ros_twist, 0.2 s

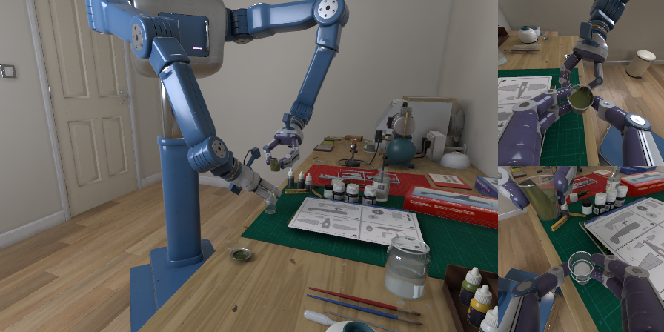R 486 155 799, -21 77 -59, 96 26 0, 26, tips 0 -21 144, 12 23 146, -12 21 145. L 429 207 876, 51 -66 -55, -79 -62 0, 27, tips 0 22 145, 12 -23 146, -12 -21 145. Camera 1170 -186 1086, -89 37 -26, 38 93 0

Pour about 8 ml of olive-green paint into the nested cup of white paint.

right_twist: {linear: {x: 0.000, y: 0.000, z: 0.000}, angular: {x: 0.00, y: 0.00, z: 0.00}}
right_gripper: {position: 0.011}
right_thumb: {thumb_x: 0.000, thumb_y: 0.000, thumb_z: 0.000}
right_index: {index_x: 0.000, index_y: 0.000, index_z: 0.000}
right_middle: {middle_x: 0.000, middle_y: 0.000, middle_z: 0.000}
left_twist: {linear: {x: 0.000, y: 0.000, z: 0.000}, angular: {x: 0.00, y: 0.00, z: 0.00}}
left_gripper: {position: 0.012}
left_thumb: {thumb_x: 0.000, thumb_y: 0.000, thumb_z: 0.000}
left_index: {index_x: 0.000, index_y: 0.000, index_z: 0.000}
left_middle: {middle_x: 0.000, middle_y: 0.000, middle_z: 0.000}
